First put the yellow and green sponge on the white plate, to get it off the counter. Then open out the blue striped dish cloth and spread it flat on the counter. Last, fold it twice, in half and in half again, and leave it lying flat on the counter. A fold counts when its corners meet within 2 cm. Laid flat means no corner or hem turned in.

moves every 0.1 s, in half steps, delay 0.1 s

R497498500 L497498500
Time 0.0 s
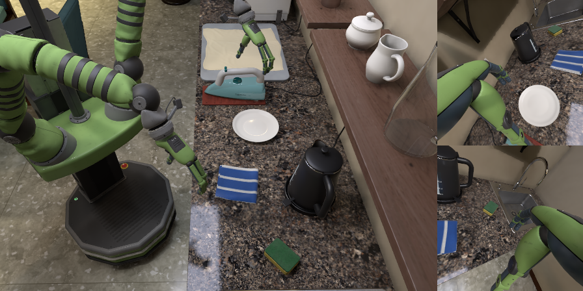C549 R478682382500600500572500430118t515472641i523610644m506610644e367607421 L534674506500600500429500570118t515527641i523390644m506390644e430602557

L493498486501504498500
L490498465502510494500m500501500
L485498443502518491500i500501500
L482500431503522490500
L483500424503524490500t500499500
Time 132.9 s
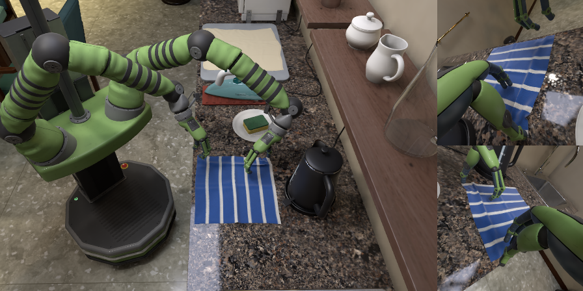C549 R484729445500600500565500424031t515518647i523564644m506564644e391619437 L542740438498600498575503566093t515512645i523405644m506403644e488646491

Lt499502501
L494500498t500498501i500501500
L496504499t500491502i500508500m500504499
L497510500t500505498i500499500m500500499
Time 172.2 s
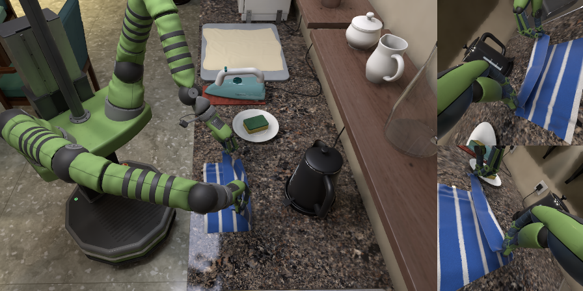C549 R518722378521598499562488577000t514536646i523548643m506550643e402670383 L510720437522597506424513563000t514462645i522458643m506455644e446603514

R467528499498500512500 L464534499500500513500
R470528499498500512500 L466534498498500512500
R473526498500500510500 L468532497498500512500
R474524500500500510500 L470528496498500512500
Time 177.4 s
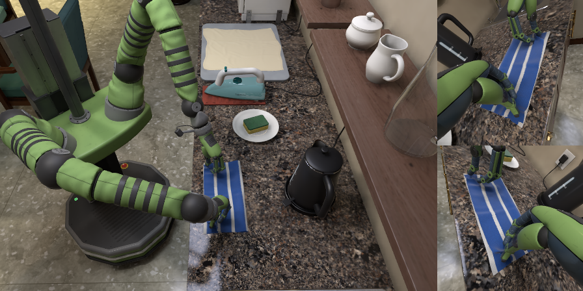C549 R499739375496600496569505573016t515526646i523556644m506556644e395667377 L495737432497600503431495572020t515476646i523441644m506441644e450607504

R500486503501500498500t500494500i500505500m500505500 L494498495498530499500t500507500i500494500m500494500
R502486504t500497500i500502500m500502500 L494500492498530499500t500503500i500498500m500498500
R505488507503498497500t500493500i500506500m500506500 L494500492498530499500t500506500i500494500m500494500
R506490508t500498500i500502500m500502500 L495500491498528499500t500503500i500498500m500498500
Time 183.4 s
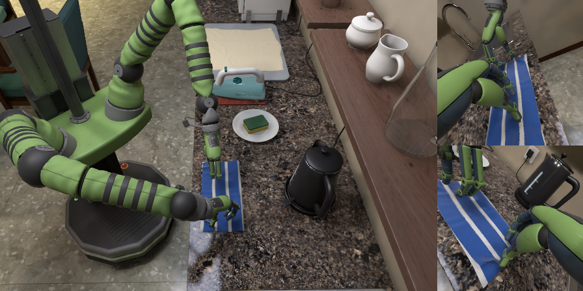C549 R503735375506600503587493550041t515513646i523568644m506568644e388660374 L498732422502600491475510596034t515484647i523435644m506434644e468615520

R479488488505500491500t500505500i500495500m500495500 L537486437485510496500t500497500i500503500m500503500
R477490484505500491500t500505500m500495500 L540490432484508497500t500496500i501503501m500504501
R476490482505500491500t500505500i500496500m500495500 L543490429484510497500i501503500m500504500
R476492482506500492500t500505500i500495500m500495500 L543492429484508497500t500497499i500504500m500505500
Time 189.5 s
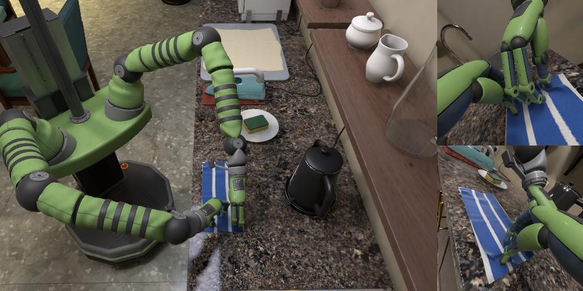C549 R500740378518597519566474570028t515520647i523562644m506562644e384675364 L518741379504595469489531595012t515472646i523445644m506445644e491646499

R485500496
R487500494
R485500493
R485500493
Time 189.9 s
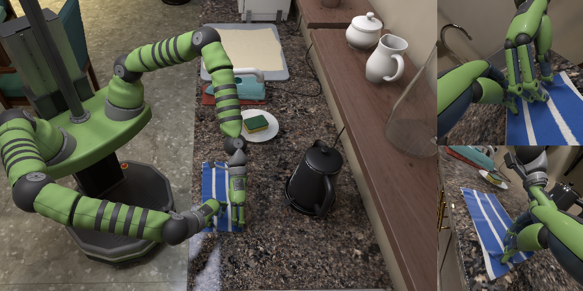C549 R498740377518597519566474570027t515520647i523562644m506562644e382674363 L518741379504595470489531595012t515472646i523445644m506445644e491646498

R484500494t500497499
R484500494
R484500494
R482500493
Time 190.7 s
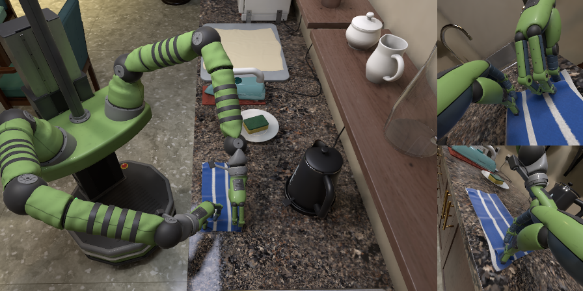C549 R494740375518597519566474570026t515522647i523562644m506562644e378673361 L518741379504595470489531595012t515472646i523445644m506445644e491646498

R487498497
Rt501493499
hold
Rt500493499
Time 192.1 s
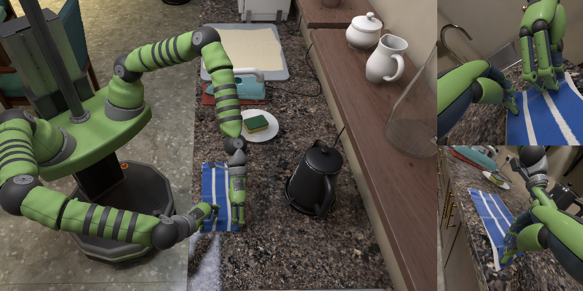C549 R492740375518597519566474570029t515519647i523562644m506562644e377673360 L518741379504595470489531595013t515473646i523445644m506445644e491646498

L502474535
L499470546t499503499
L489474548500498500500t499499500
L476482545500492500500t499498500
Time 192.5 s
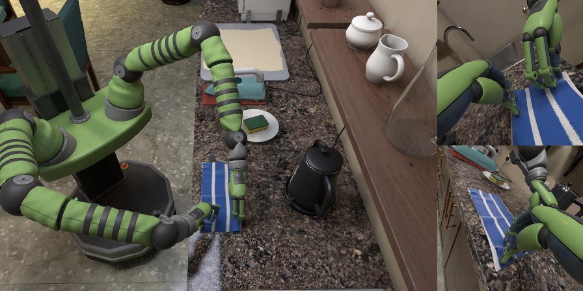C549 R492740375518597519566474570028t515519647i523562644m506562644e377672360 L518737384504595470489531595014t515475646i523445644m506445644e491643502

L462490543502486501500
L449494543504482501500e506492552
L439498546504480501500e505492548
L432500545504480501500e501492543
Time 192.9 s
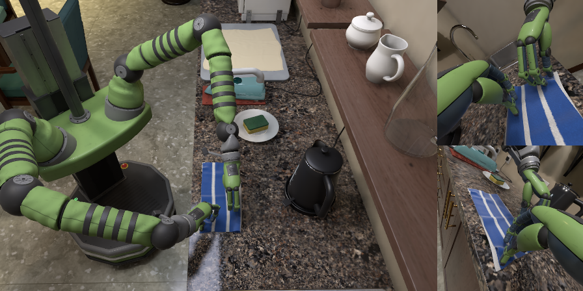C549 R492740375518597519566474570028t515519647i523562644m506562644e376672360 L513736391506596471482530594013t515473646i523445644m506445644e492641511

Rt499496499 L428502544504478501500
Rt499497500 L429502540504480501500
L431502536504480501500
L439502530503484500500
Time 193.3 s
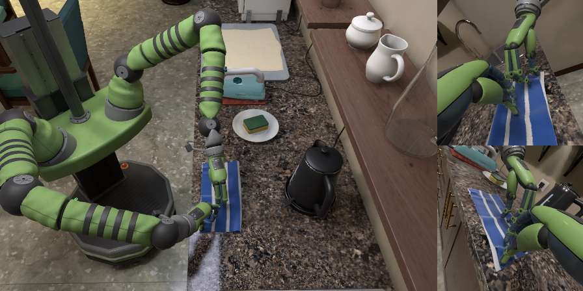C549 R492740375518597519566474570029t515519647i523562644m506562644e377673360 L502736398508596474471527592013t515473646i523445644m506445644e492640518

L448508522503486500500
L454518512
L463526504
Rt500498499 L474524500
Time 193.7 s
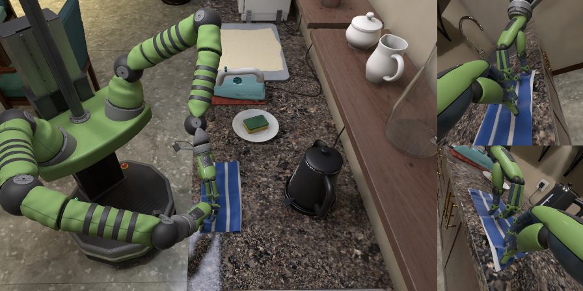C549 R492740375518597519566474570029t515518647i523562644m506562644e377673360 L494738401510596476465526590013t515473646i523445644m506445644e492640519

L486516499
L494510501
L496506502
Rt500498499 L496508502
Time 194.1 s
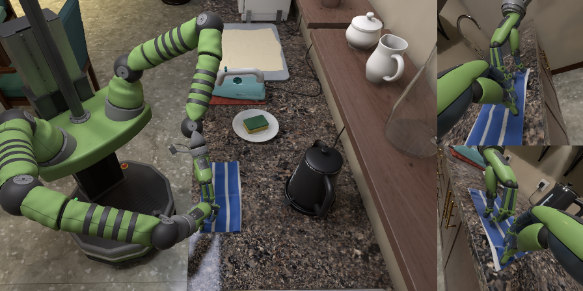C549 R492740374518597519566474570028t515519647i523562644m506562644e377673360 L492741401510597476464526590013t514473646i523445644m506445644e494643518

L497508500t501500500
L497508500
R500498500
R500498497 Lt502500500
R499498494
R501498493t500496499 Lt502501500
R501498493
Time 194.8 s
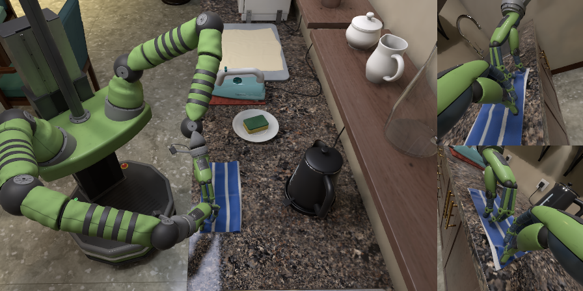C549 R492740374518597519566474570027t515521647i523562644m506562644e377673360 L492741401510597476465526590011t514471646i523445644m506445644e494643518

R501498493t499495499 Lt502502500
R499498494
R499500494
R498500493 Lt502503500
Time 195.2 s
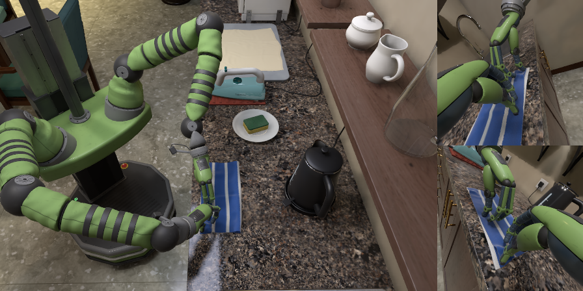C549 R492740373518597519566474570027t515520647i523562644m506562644e377673360 L492741401510597476465526590011t515471646i523445644m506445644e494643518

R499500492
R499500492
hold
Rt498496499
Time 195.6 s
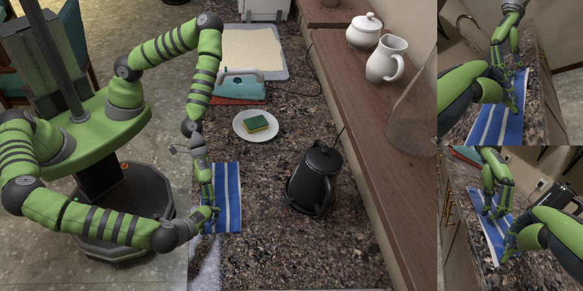C549 R492740372518597519566474570028t515520647i523562644m506562644e377674360 L492741401510597476465526590011t515471646i523445644m506445644e494643518

Lt502504500
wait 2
R498490499 L496500502
R497482500 L497492503t501506500i500499500m500498500
R497468503499506502500 L502482507502506501500t501507500
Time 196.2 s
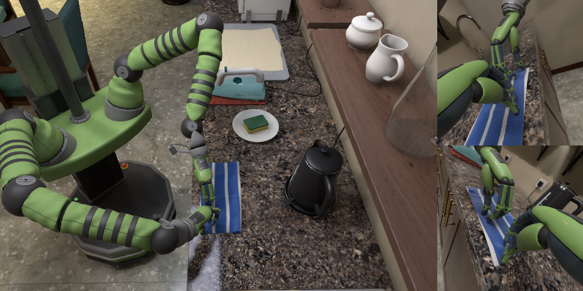C549 R492740371518597519566474570028t514519646i523562644m506562644e377674360 L492741401510597476464526590012t516472646i523445644m506445644e494643518

R498456509497514503500t500499500 L510470513506512502500t500507500i500498500m500498500
R498448512496522505500t501501500m500499500 L518460520507518504500t500506500i500497500m500498500
R497448513496528505500 L521456522509520502500t499502500i500496500m500497500
R497456516495530506500 L524458525509522502500t499501500i500496500m500496500
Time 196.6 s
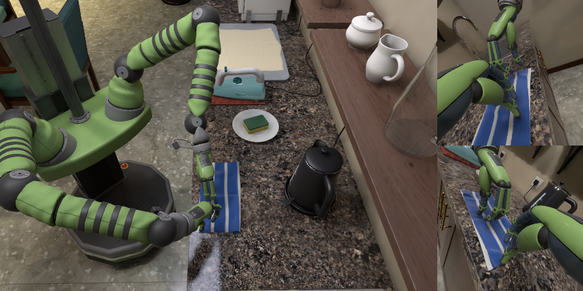C549 R492733372518597516572476565028t514519647i523562644m506562644e376668361 L493737403508597478470523593022t516479647i523442644m506443644e491638519

R499466520495530506500 L525462526510524503500i500497500
R499476523495530506500 L530470527510526503500m500498500
R498482524498532506500 L530478527509526502500e409424441
R496486530499534507500 L531484531507526501500e428446446
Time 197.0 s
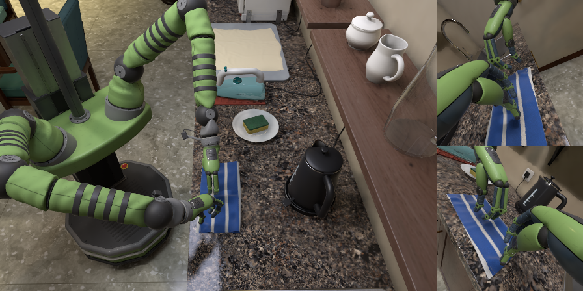C549 R492728374516598511582480553027t515520647i523562644m506561644e373657364 L497732407503599483482517597025t515479647i523439644m506439644e479625517

R495486535498536509500 L533490538510528500500e451468459
R494486542498536509500 L531496544512530502500e470482467
R494488545497538510500 L531498544513532500500
R493490549498540509500 L528498544513532500500
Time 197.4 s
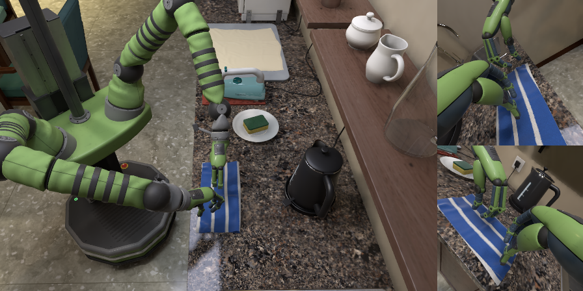C549 R492727380513599508592485536027t515520647i523562644m506561644e372646370 L502730413501599487498513599025t515479647i523439644m506439644e470618510

R494492552497542510500 L528498544513532500500
R493492556497542510500 L530500545513532500500
R493492559497542510500 L531500547512532502500
R493492562497542510500 L530502548512530502500
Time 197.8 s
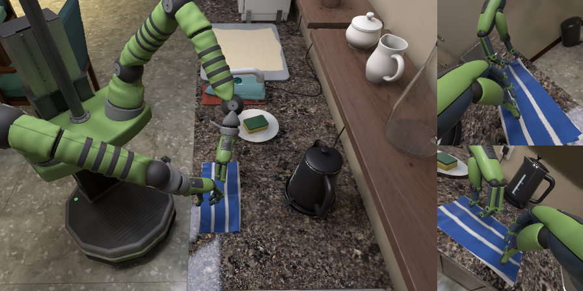C549 R491726388509600504598491515027t515520647i523562644m506561644e375633383 L507731420499600494515506599025t515479647i523439644m506439644e469618508

R493492562497542510500 L529500547510530500500
R495494563497544510500 L526500544510528500500
R496494561497544510500 L525498542510528500500
R497496560498544509500 L522498539510526500500
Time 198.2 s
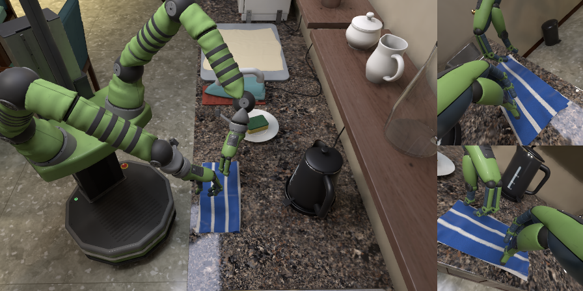C549 R490725397504600502600496491027t515520647i523562644m506561644e381621403 L512731428498600500531501595025t515479647i523439644m506439644e471620507

R496496559499544507500 L521498538510526500500e510512482
R497498557499544504500 L519498537508522499500e505510478
R499500558500542503500 L519498534508522499500e503510477
R499502558502542501500 L512498526e501508483
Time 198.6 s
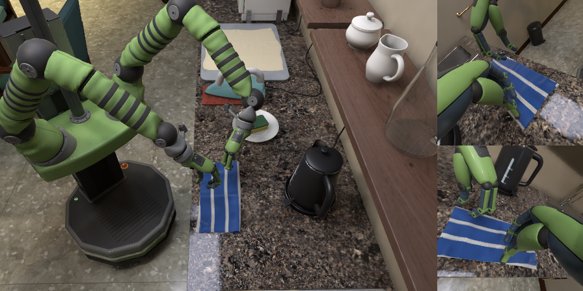C549 R490725406500600502595500468027t515520647i523562644m506561644e386617427 L516731434498600505544496590025t515479647i523439644m506439644e473621505

R500504557502542501500
R501506555503540503500
R501506555503540500500
R501508555503538500500
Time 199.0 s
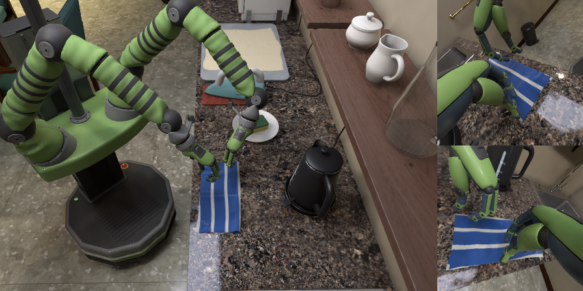C549 R490726416500600503585502447027t515520647i523562644m506561644e390618448 L517731437498600507548495587025t515479647i523439644m506439644e473622503

R501510555503536500500
R502512554502536501500
R502512551503534500500
R502512548503532500500
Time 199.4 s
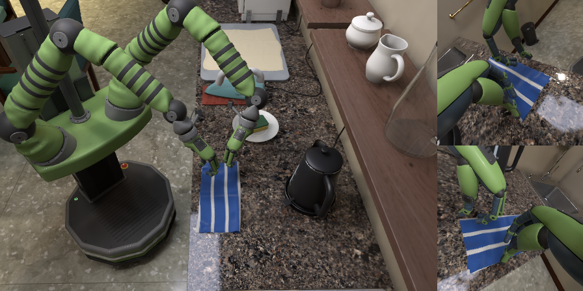C549 R491728424501600505573503431027t515520647i523562644m506561644e392622464 L517731437498600507548495587025t515479647i523439644m506439644e472622503

R503510547503530500500
R503510544502530501500
R504508542502528501500
R503506531502520501500
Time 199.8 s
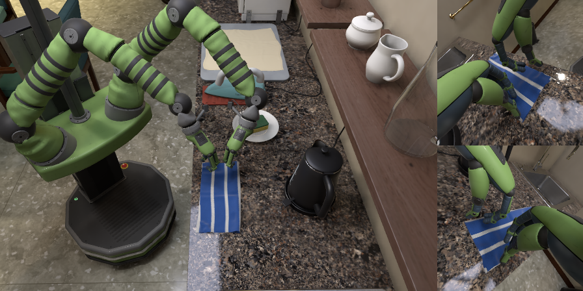C549 R492730432502600506560504420027t515520647i523562644m506561644e394628476 L517731437498600507548495587025t515479647i523439644m506439644e472622503

hold
hold
hold
hold
hold
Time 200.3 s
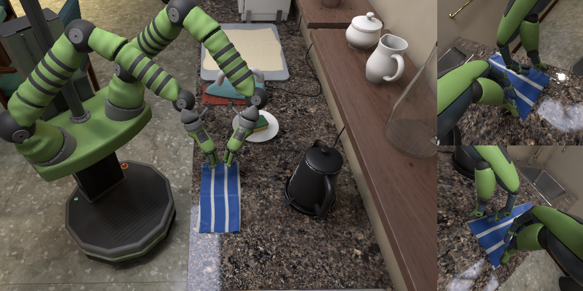C549 R492731435502600507554505416027t515520647i523562644m506561644e394632480 L517731437498600507548495587025t515479647i523439644m506439644e472622503

hold
L497496500
L496496499
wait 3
R496504499 L498504496
R497510497 L499510494
R495518496 L501518496
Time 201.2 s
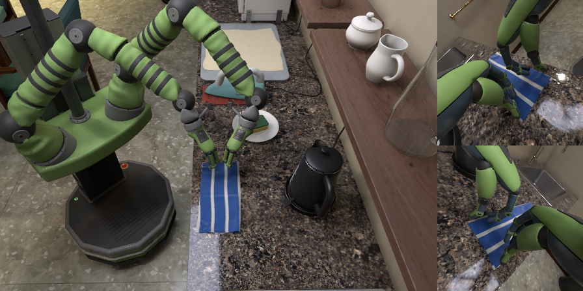C549 R492731435502600507555505416027t515520647i523562644m506561644e394632480 L517731436498600507548495587025t515479647i523439644m506439644e472622503

R497522495 L501522496
R497524495 L503524497
R497526495 L504524495
R497526497 L503526497
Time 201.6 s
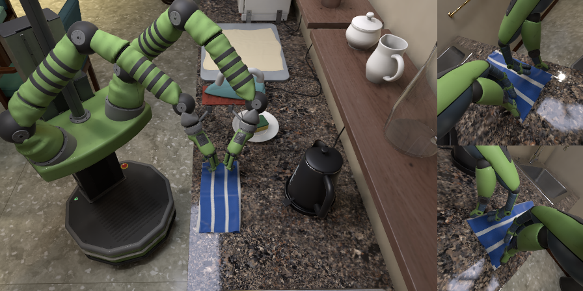C549 R492734434501600507555505416027t515520647i523562644m506561644e396633480 L518735435498600507548495587025t515479647i523439644m506439644e474624502

R496528499 L500528497500502500500
R497526500 L497526497
R497526500 L497524497
R498522499 L497522497500500500500
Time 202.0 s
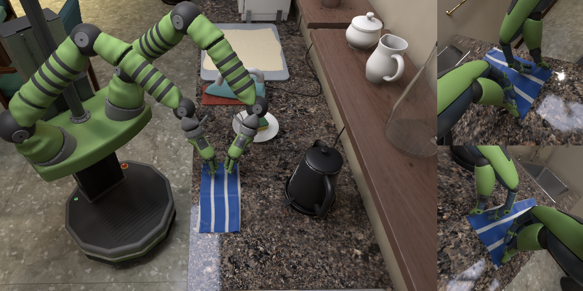C549 R492739434501600507554505416027t515520647i523562644m506561644e397635481 L518739435498600507549495587025t515479647i523439644m506439644e476626500

R498518499 L497520497
R498512499
R497506500 L497506500
Rt500501500 Lt499500500
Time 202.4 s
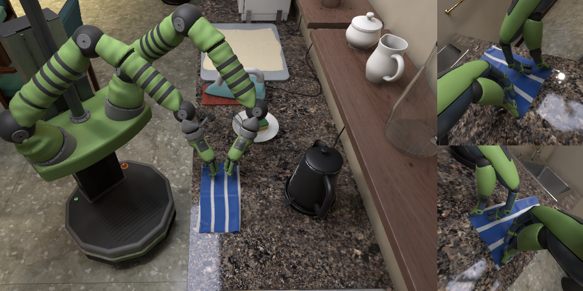C549 R492742434502600507555505416027t515519647i523562644m506561644e399636481 L518742435498600507549495587026t515480647i523439644m506439644e477628499

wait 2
R497506500
Rt500503500i500498500m500499500 L497508500i500501500
R498506499t501505500i499497499 Lt500496500i499503499m500501500
Rt501511500i499494498m500497499 L496508499t500491500i499505498m500502499
R500506497t501516500i499492497m500495498 L496508499500500500500t500486500i499508497m500504498
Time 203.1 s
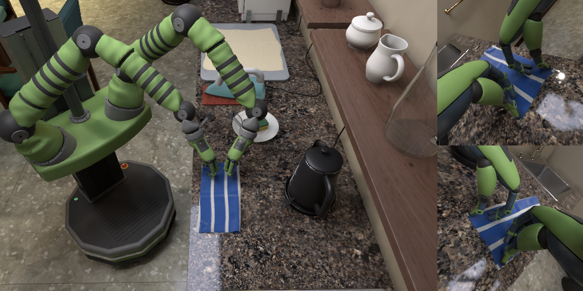C549 R492742434502600507555505416025t514520647i523560644m506561643e399636480 L518742435498600507549494587026t515480647i523440644m506439643e477628498

R499506494500502500500t501516500i499493498 L494508495t500484500i499508497m500504498
Rt501514500i499494499m500495499 Lt500485500m500504499
R498508493i500496500m500496500 L494508495500500500500t501486500i500504500m500504500
R498508493500500500500t501506500 Li500503500m500504500
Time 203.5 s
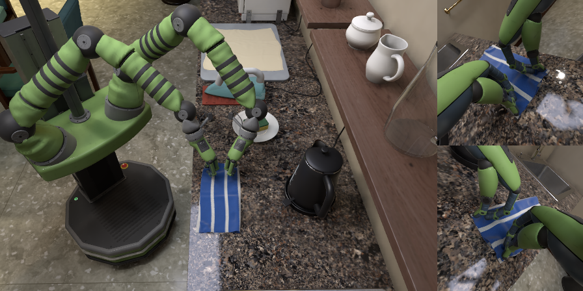C549 R493741434502600508554506416007t515532646i522552641m506556642e399637480 L518742434499600508549494587010t515472646i522449640m506444642e476628498

R498508493t500503500i500499501m500498501 L493510496t501489499i500503500m500504500
R498508493t500501500i500500501 L493510496t500492499i500503500
R498508493502500501500t500501500i500501502 L493510496t500495500i500501501m500502501
Rt500501500i501501501 Lt500497500i500501501m500502501
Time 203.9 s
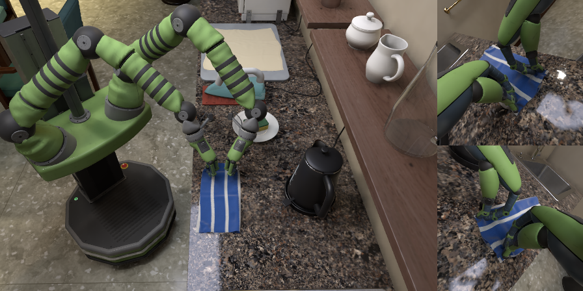C549 R493741433502600508554506416004t515532646i522550642m506552643e400636479 L518742434499600508548493587002t515467646i522452641m506448642e476628498

Rt500501500m500500501 L494508498t500497500i501500501
R497508497499500502500t500501500 Lt500498500i501499501
Rt500501500i500501501 Lt500498500
Li500499501m500500501
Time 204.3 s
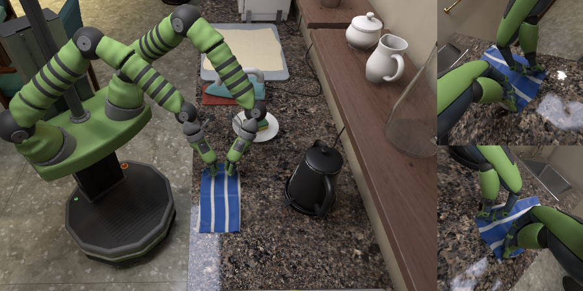C549 R493742432501600509554507416006t515530646i523551643m506552643e400636478 L518742433499600508548493587002t515468646i523452642m506450643e476628497

Lt500499500
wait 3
Rt500501500 Lt500499500
hold
L496508499502500501500i500499500m500499500
R495508496t499500500 Li500498501
Rt499501500m500499500 L494510498t500499500
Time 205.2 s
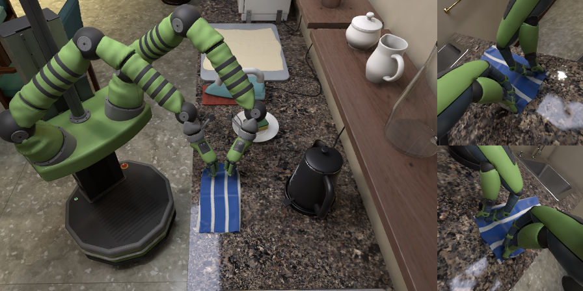C549 R493742432501600509554507416007t515530646i523551644m506552644e400637478 L517742433499600508549493587004t515469646i523451643m506449644e476628497

R497508495t499503500i500498500m500498500
R497508495t500505500i500498499m500499500 L491510498501500498500t500495500i500502499m500501500
R498508493502500501500t500511500i499495498m500498499 Lt500491500i499504498m500503499
R498508493t501517499i498492496m500496498 L493510496t501486499i499507497m500504498
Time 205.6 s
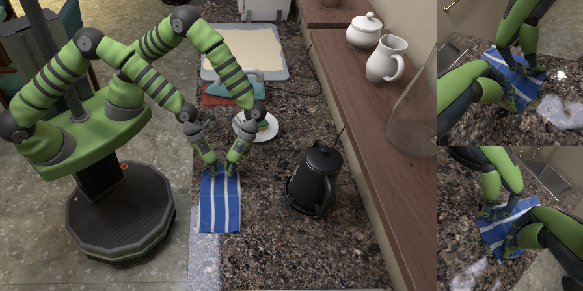C549 R494742432501600509554507416006t515529646i523549643m506551644e400637478 L517742433500600509548492587005t515470646i523451643m506449644e476628497

L494510495t501483499i499507497m499504498
Rt501514499i499495498m500497499
Rm500497499 L494510498t501484499i499506498m500503499
Ri499495498
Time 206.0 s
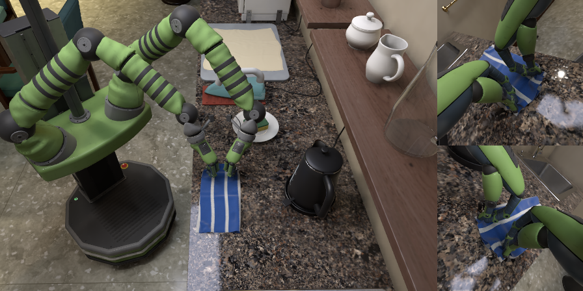C549 R494742432501600510554508416000t515534646i522546642m506548642e401636476 L517742432500600509548492587000t514467646i523454642m506453642e475627496

Rt501514499
Ri499495498
R497508497
R497502497 L494502501
R497494497497500500500 L494494501
R497486497 L496486502499500502500
R496478499 L496480502
R494472501497500497500 L497474503496500502500
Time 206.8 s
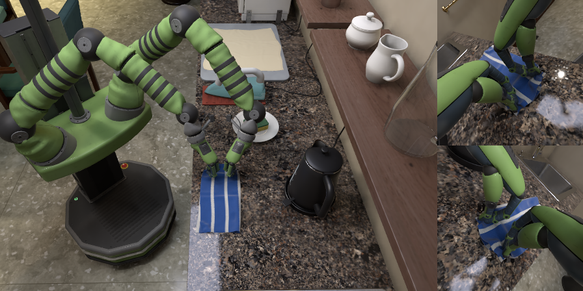C549 R494741431500600509554508416000t515535646i522546642m506548643e400636477 L517741432500600509548492587000t514466646i523454643m506452642e475627496

R494470501i499494498 L496472502
R496472502 L497472500
R497474500498500499500 L497474500499500502500
R497482500
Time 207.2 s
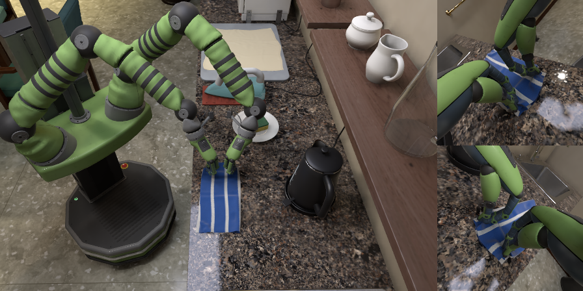C549 R494737431501600508554506416000t515535646i522546642m506548643e398634477 L517737432499600508549494587000t514465646i523454643m506452642e474625498

R497488500 L497488500
Lm499504499
hold
hold
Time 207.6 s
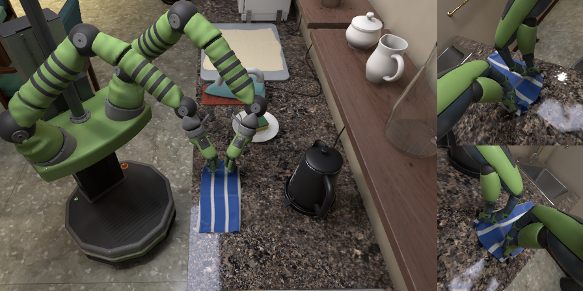C549 R494735431501600507554506416000t515535646i522546643m506548643e398633478 L517735432498600507549494587000t514465646i523454643m506452643e474625499

hold
hold
hold
R496500499
hold
hold
L497498500
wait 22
R497484497 L498484499
R494470495 L501470496
